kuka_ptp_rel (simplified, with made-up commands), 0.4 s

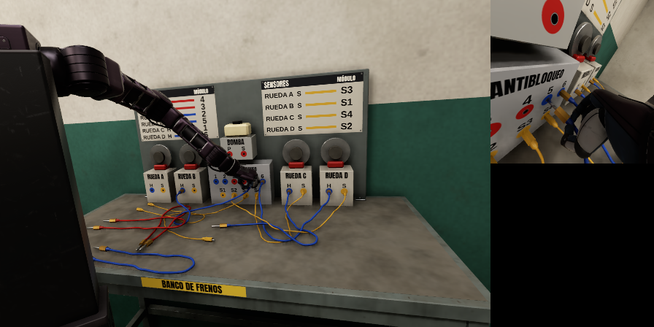R joints 75 33 142 83 1 -24 -78, 227 -644 88, 24 -22 -95, -41 -90 11, 1, tips 15 28 91, 16 46 92, 5 38 52, -8 36 47, -18 35 43. Torso joints 884. Base. Camera -688 -199 423, 88 -41 -22, -44 -90 -7

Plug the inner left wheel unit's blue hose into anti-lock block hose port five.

PTP_REL {A1 0.72, A2 0.49, A3 -0.30, A4 -0.17, A5 -0.73, A6 0.34, A7 -0.03}
GRIP(0.0)
